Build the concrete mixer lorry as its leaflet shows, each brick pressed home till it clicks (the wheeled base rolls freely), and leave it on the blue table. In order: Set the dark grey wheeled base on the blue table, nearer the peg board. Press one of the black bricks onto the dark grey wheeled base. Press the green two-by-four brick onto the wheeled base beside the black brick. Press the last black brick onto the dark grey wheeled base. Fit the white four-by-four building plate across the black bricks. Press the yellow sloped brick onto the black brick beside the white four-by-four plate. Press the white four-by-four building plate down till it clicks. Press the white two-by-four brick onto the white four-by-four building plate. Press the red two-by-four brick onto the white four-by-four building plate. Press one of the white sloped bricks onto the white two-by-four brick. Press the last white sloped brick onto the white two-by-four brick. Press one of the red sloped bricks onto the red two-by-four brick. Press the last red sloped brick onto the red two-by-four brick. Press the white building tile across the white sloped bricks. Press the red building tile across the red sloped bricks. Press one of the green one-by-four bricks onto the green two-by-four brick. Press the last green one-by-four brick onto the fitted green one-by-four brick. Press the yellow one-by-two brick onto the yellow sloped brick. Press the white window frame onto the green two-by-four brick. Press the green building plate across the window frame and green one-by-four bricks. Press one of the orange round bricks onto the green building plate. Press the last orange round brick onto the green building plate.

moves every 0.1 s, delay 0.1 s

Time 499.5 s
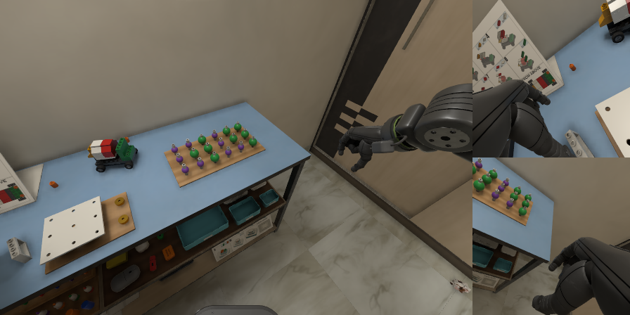C546 R569578327501600500483501598026t513513605i513566605m505537562r492533556l482533550e628550256 L362601295500600501570501428054t513506605i513415605m505464562r491466555l482467550e381560201 E500546

L499523493
L500512497500497500500
hold
hold
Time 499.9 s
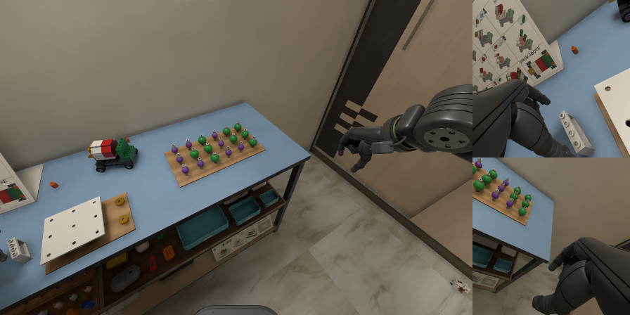C546 R569578327501600500483501598026t513513605i513566605m505537562r492533556l482533550e629550255 L361611289500600500576500435054t513506605i513415605m505464562r491466555l482467550e382560198 E500546

hold
hold
L501508499
L501516499
L501523499
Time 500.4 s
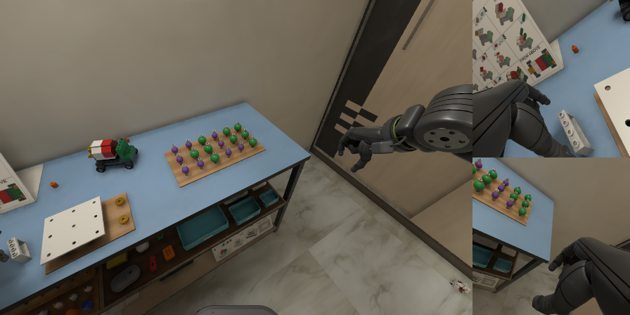C546 R569578327501600500483500598026t513513605i513566605m505537562r492533556l482533550e628550256 L361612289500600500577500436054t513506605i513415605m505464562r491466555l482467550e382560198 E500546

L500525499e499505503
L500521499
L500516499
hold
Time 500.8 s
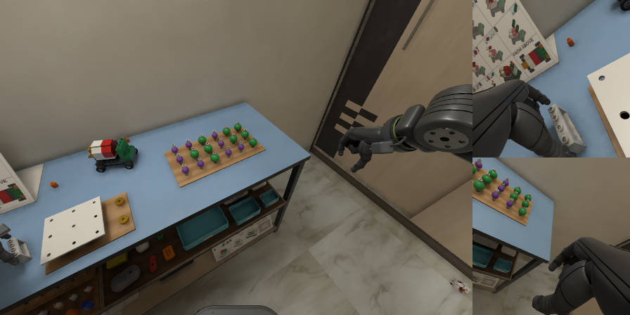C546 R569578327501600500483500598026t513513605i513566605m505537562r492533556l482533550e629550256 L361619289500600500577500436054t513506605i513415605m505464562r491466555l482467550e382561199 E500546

hold
hold
hold
Lt500498500i500502500
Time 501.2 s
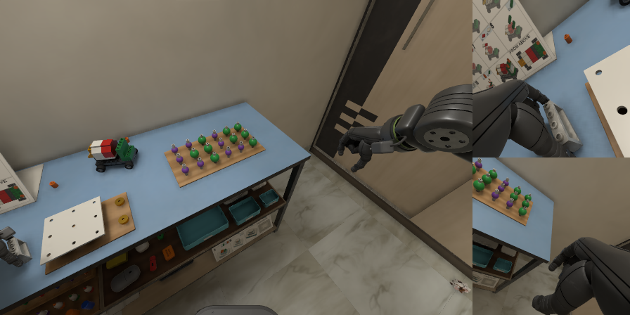C546 R569578327501600500483500598026t513513605i513566605m505537562r492533556l482533550e628550256 L361621289500600500577500436054t513506605i513415605m505464562r491466555l482467550e382562199 E500546

Lt500496500i500504500
Lt500496500i500504500
Lt500496500i500504500
Lt500496500i500505500
hold
Lt500497500i500504500
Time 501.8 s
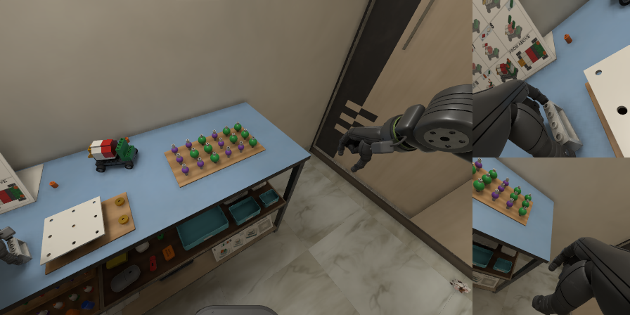C546 R569578327501600500483500598026t513513605i513566605m505537562r492533556l482533550e629550256 L361621289500600500577500436044t513500605i513423606m505464562r491466555l482467550e382562199 E500546

Lt500497500i500504500
Lt500501500i499500500
Lt500494500i500507500r500500499
Lt500485500i500515500m500500498r500500497l500500498
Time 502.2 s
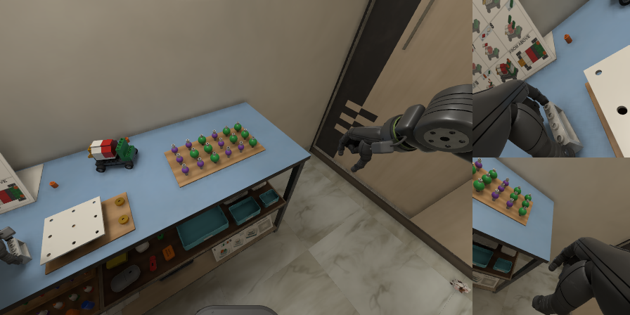C546 R569578327501600500483500598026t513513605i513566605m505537562r492533556l482533550e629550256 L361621289500600500577500436043t513499605i513424605m505464562r491466555l482467550e382562199 E500546

Lt501479499i502520499m500500497
hold
Lt501479499i502520498m500500497r500500498l501500498
Lm500500497r500500498
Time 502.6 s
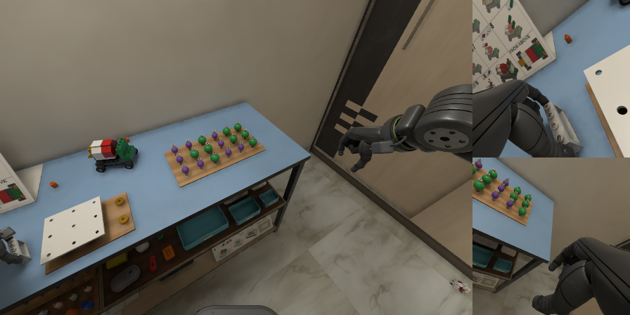C546 R569578327501600500483500598026t513513605i513566605m505537562r492533556l482533550e629550256 L361621289500600500577500436039t513497605i513426606m505464559r491466553l482467548e382562199 E500546

Lr500500498l501500498
L500497500m500500497r500500498l500500498
L500491500
L501471500500502500500m500500498r500500498l500500498
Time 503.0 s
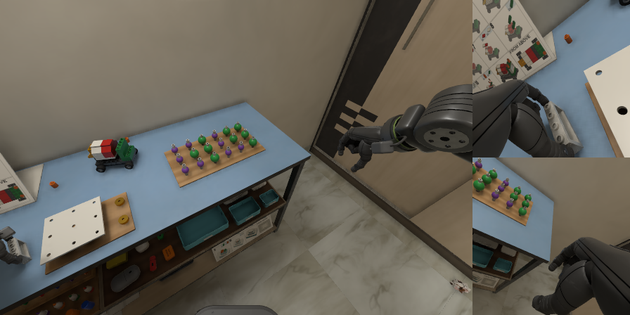C546 R569578327501600500483500598026t513513605i513566605m505537562r492533556l482533550e629550256 L361621289500600500577500436040t512497605i513427605m505463556r492466550l482467545e382562199 E500546

L503452501500505500500e503494493
L512441508500508500500m500499498r500499498l500499498e499492502
L523442518500510500500e493488511
L537456530499511500500e485479526
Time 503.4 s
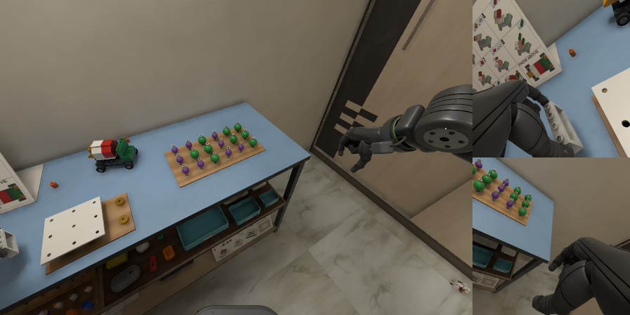C546 R569578327501600500483500598026t513513605i513566605m505537562r492533556l482533550e629550256 L363607291500600500573500432040t512497605i513427605m505463554r492466548l482466544e382560198 E500546

L547471540499512500500e480476539
L554485546500512500500
L557493548500512500500r500499499l500499500
L558497549501512500500
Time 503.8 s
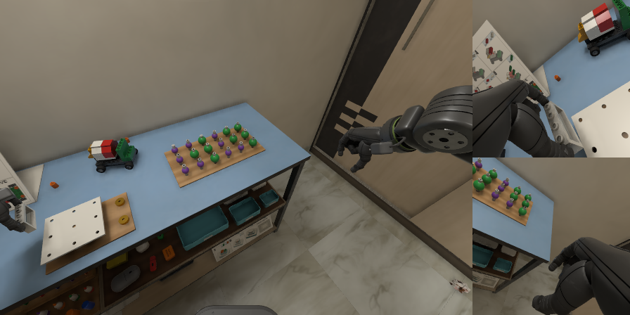C546 R569578327501600500483500598026t513513605i513566605m505537562r492533556l482533550e629550255 L376598303500600500565500424040t512497605i513427605m505463553r492465548l482466543e377554208 E500546

L559499549500512500500
L559499549500512499500
L559499549500512499500
L558499548501512499500
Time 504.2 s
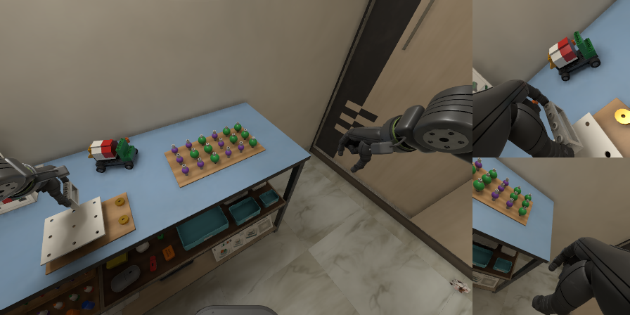C546 R569578327501600500483500598026t513513605i513566605m505537562r492533556l482533550e629550255 L394598318500600499554500416040t512497605i513427605m505463553r492465547l482465543e372552228 E500546

L558499549501512500500t503479498r500499500
L554499552501512500500
Re499500500 L548499556501512500500e517496570
L534499562501513500500
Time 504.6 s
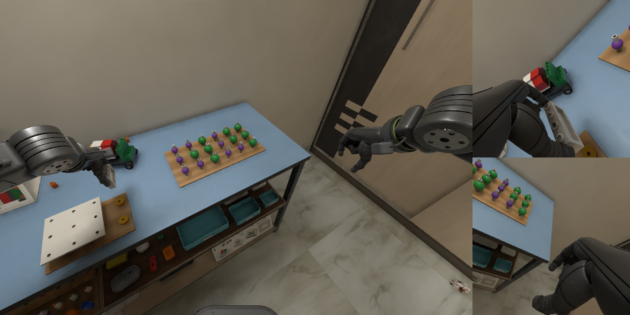C546 R569578327501600500483500598026t513513605i513566605m505537562r492533556l482533550e628550255 L412598334500600499543499410040t514497605i513426605m505463553r492464547l482465543e373552251 E500546

L517499567501513500500
L495499567501512500500t500480499
L476499564501512500500
L462502560501512499500
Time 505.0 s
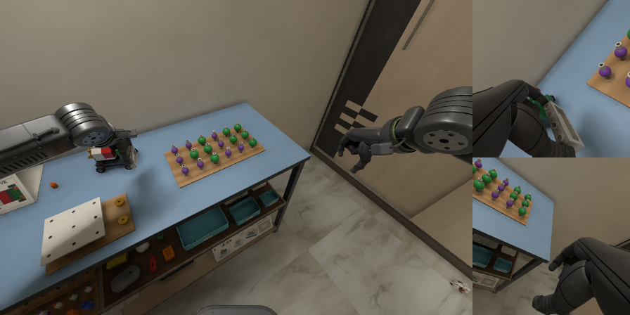C546 R569579327501600500483501598026t513513605i513566605m505537562r492533556l482533550e628551255 L417598354500600498531499405040t514497604i513426605m505463553r492464547l482465543e379552269 E500546

L457506554502511500500
L462513542502509500500
L472519529502507500500
L482516515502505500500
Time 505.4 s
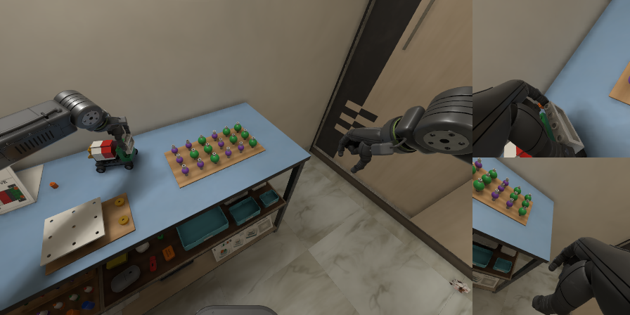C546 R569579327501600500483500598026t513513605i513566605m505537562r492533556l482533550e629551255 L406601371501600498519498402040t514497604i513427605m505463553r492464547l482465543e383553277 E500546

hold
hold
hold
hold
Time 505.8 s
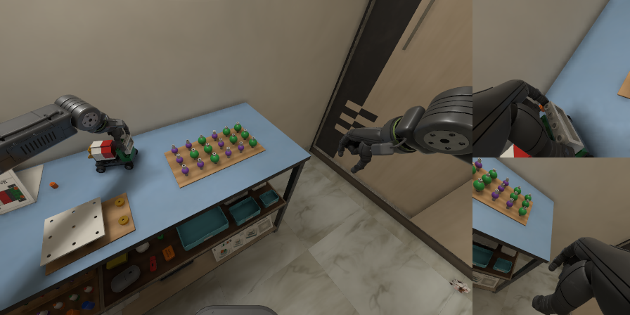C546 R569579326501600500483500598026t513513605i513566605m505537562r492533556l482533550e629551255 L403604374501600499516499401040t514497604i513427605m505463553r492464547l482465543e385554278 E500546

hold
L496502500501500500500
L493505501
L492507501501500499500
L493506500
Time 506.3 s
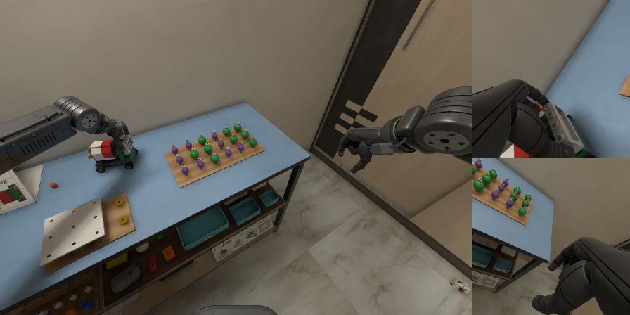C546 R569579327501600500483500598026t513513605i513566605m505537562r492533556l482533550e628551255 L402605374500600500516500401040t514497604i513427605m505463553r492464547l482465543e384555278 E500546

L495504499
L496503499
hold
L499502499
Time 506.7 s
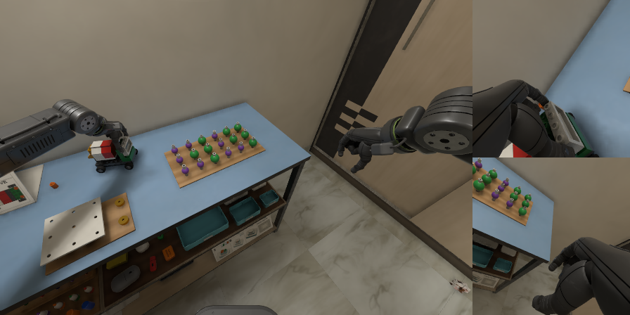C546 R569579327501600500483500598026t513513605i513566605m505537562r492533556l482533550e629551255 L400607374501600501516500401040t514497604i513427605m505463553r492464547l482465543e384556278 E500546

L500502499
L500503499
L501504499t500479499
L501505499
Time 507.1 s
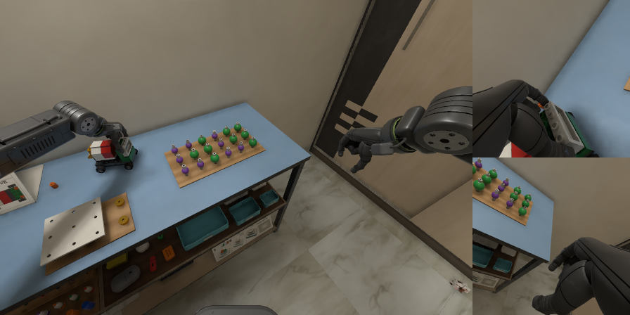C546 R569579327501600500483500598026t513513605i513566605m505537562r492533556l482533550e629551255 L399608374501600501516500401040t514497604i513427605m505463553r492464547l482465543e384556278 E500546

hold
hold
hold
hold
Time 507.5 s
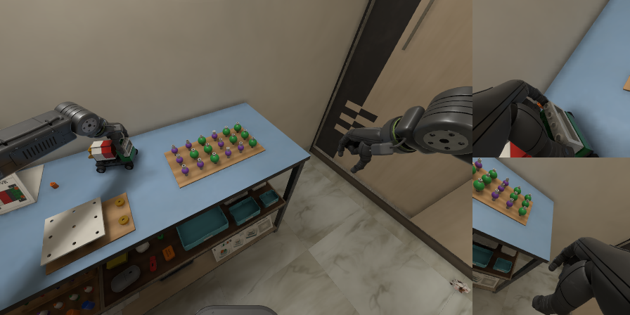C546 R569579327500600500483500598026t513513605i513566605m505537562r492533556l482533550e628551255 L399608375501600501516501401040t513497604i513426605m505463553r492464547l482465543e384556278 E500546

L499504499t500475498i501524497
L499505499t501469496i502529495
L500506499t501468496i503530495
L500508499t502467495i503532494
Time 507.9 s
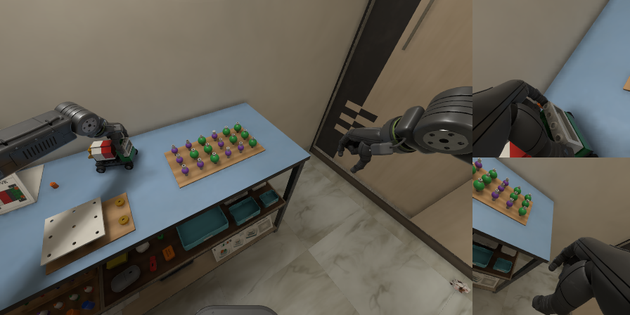C546 R569579327500600500483500598026t513513605i513566605m505537562r492533556l482533550e628551255 L399608375501600501516501401040t512497604i512427605m505463553r492464547l482465543e384556278 E500546

L500510499
L499511499
L499512499
hold
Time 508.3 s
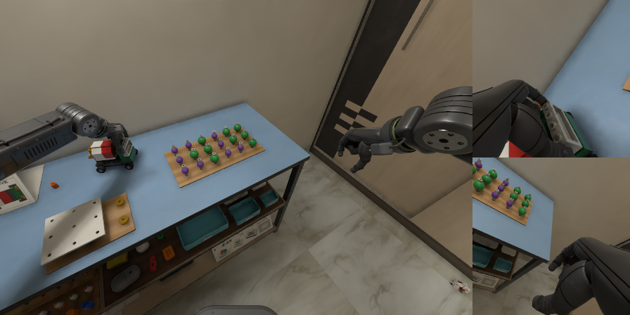C546 R568579327500600500483500598026t513513605i513566605m505537562r492533556l482533550e628551256 L399609375501600501516501401039t512496604i512427605m505463553r492464547l482465543e384557279 E500546

hold
hold
L498505499t502477498i503523497
L498500499t501493500i501507500
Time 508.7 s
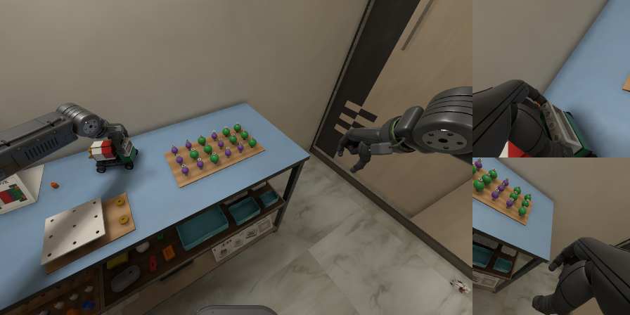C545 R568579327500600500483500598026t513513605i513566605m505537562r492533556l482533550e628551256 L399609375501600501516501401039t512496604i511427605m505463553r492464547l482465543e384557279 E500546

L498499499t500501500i500499500
Lt500501500
L500498498t500501500i500498500
L501495498t500501500i500498500
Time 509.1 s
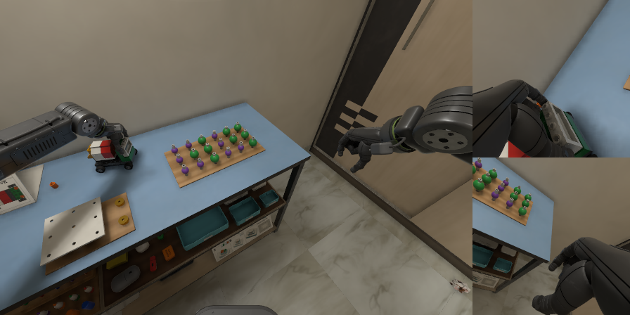C546 R569579327501600499483501598026t513513605i513566605m505537562r492533556l482533550e628551255 L399609374501600500516500401043t512499604i512425605m505463553r492464547l482465543e384556278 E500546

L501488498t500505500i500493500m500500502r500500501l500500501
L500481499t500507500i500492500m500500505r500502503l500502502
L500479499t501505500i501494500m500502506r500503504l501502505
L500481499m500501506r500502505l500501503
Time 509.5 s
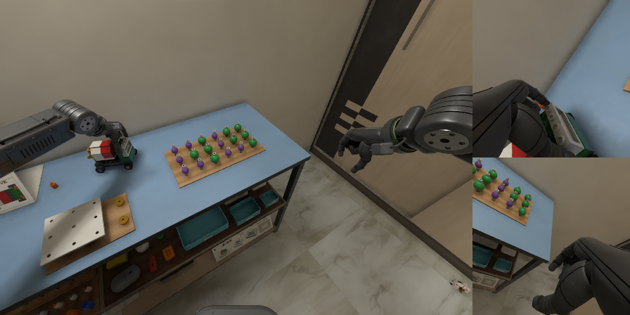C546 R569578327501600500483500598026t513513605i513566605m505537562r492533556l482533550e628551255 L400606374501600501516500401051t512504604i512419605m505463555r492464548l481465544e384556278 E500546

L500486499m500500505l500500502
Lt500499500r500501502l500500501
Lr500500503l501501503
Lm500500501
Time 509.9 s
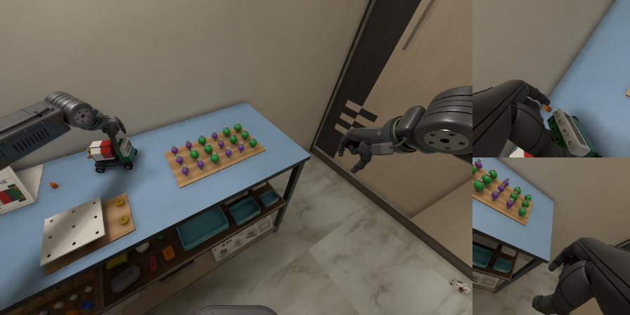C546 R569578327501600500483500598026t513513605i513566605m505537562r492533556l482533550e629551255 L399601374501600501516500401053t513505604i513416605m505463561r492467553l482466547e384554277 E500546

Lr500500501
Lr500499501
Lt500501500i500499500
L501502497500499501500
L501504496
L501504496
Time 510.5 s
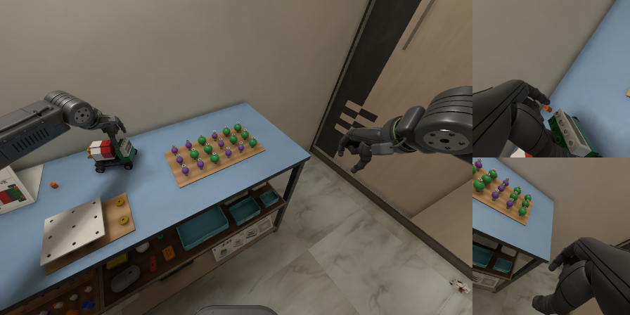C546 R569579327501600500483500598026t513513605i513566605m505537562r492533556l482533550e629551255 L399601374501600501516500401053t513505604i513416605m505463562r492466556l482467550e384554277 E500546

L501502497500499501500
hold
L501501499
L500507499
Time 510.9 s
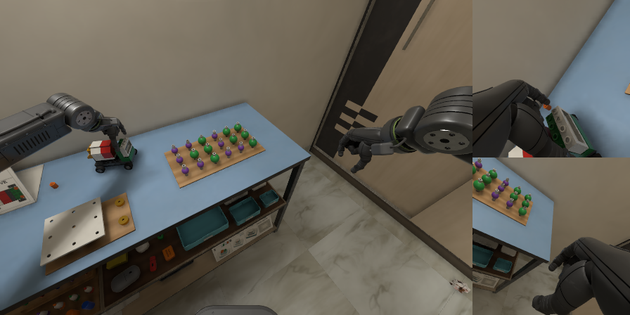C546 R569579327501600500483500598026t513513605i513566605m505537562r492533556l482533550e629551255 L400602373500600500517500401054t513506604i512415605m505463562r492466556l482467550e384555277 E500546

L500514499
L500516499
L500514499e501501502
hold
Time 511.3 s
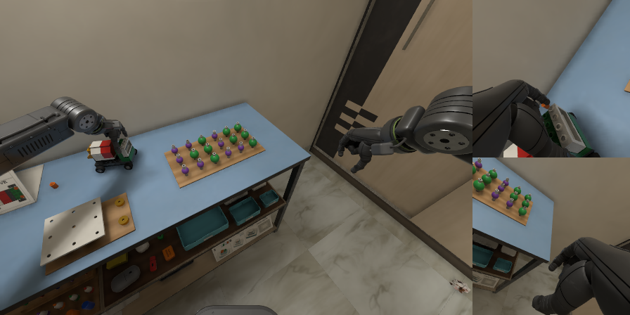C546 R569579327501600500483500598026t513513605i513566605m505537562r492533556l482533550e628551255 L400605373500600500517500402054t513506604i512415605m505463562r492466556l482467550e384556277 E500546

hold
hold
L500500499
hold
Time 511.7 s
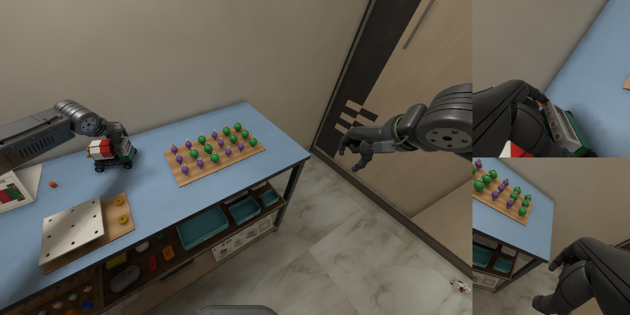C546 R569578327501600500483501598026t513513605i513566605m505537562r492533556l482533550e628550255 L400607373500600501517501402054t513506604i512415605m505463562r492466556l482467550e384554277 E500546

hold
Lt500493500i500506500
hold
Li500506500
Lt500494500i500505500
Lt500493500i500506500
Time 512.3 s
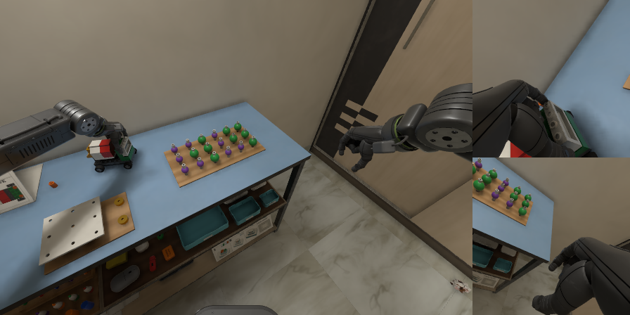C546 R569578327501600500483500598026t513513605i513566605m505537562r492533556l482533550e628550255 L400607373500600500517500402044t513499604i513422605m505463562r492466556l482467550e384554277 E500546

Li500501500
Lt500496501i500504501
Lt500489500i500512500m500500498r500500498l500500499
Lt501482499i502521499m500500497l500500498
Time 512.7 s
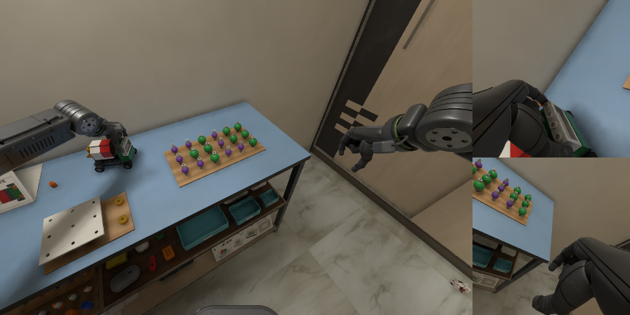C546 R569578327501600500483500598026t513513605i513566605m505537562r492533556l482533550e628550255 L400607373500600500517500402040t513496604i512423605m505463562r492466556l482467550e384554277 E500546

Lt501479498i502523498r500500497
Li502522499m500500497l501500498
Lt501479498m500500497r500500498l501500498
Lr500500498
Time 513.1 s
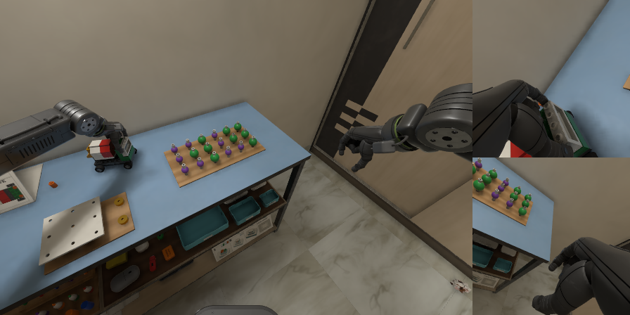C546 R569578327501600500483501598026t513513605i513566605m505537562r492533556l482533550e628550255 L400607373500600500517501402039t512495605i513425605m505463559r492466553l483467548e384554277 E500546

Lm500500497r500500498l500500498
hold
Lm500500498r499500498l500500498
Lm500500498r499500498
L500498499
L500496499m500499498r500499498l500499499
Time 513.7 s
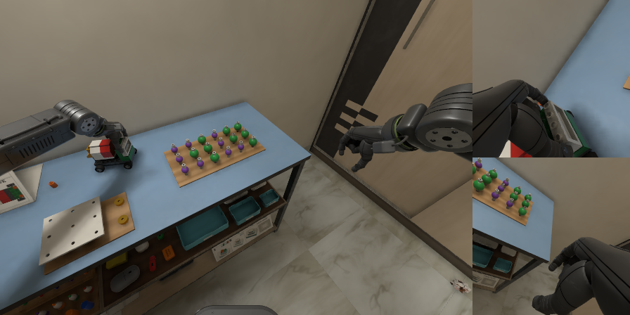C546 R569578327501600500483500598026t513513605i513566605m505537562r492533556l482533550e628550255 L400607373500600500517500402039t513495605i513424605m505463555r492466550l483467545e384554277 E500546

L502493499500501500500
L505489500
L507488501
hold
